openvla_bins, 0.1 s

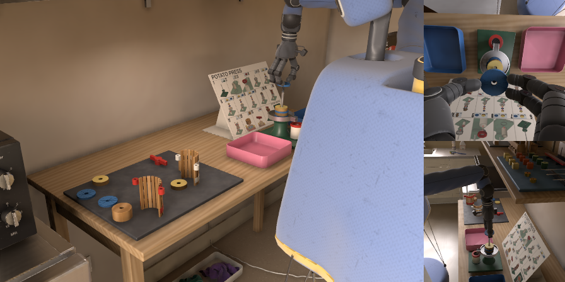R 299 -242 1687, -5 91 42, -70 27 -66, 46, tips 0 -36 160, 15 32 161, -15 32 160. Base. Camera 645, 0 -93 -37

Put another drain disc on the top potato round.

128 130 129 128 128 128 53 128 128 128 128 128 128 128 128 128 128 128 128
